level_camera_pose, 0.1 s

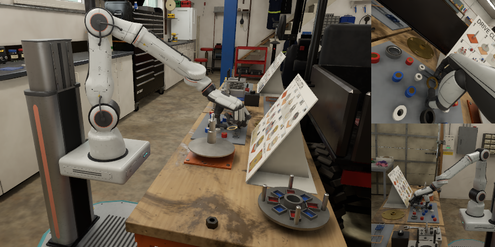R 211 418 1114, 14 99 -4, 96 -15 -25, 24, tips 23 35 153, 24 99 156, 9 62 105, -14 57 94, -30 55 85. Base. Camera 419, 0 33 94, 100 -1 0
R553604529514599496596485475024t500500500i500500500m500500500r500500500l500500500 B500500500

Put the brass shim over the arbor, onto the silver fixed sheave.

R553604528514599496596485475025t500499501i500501500
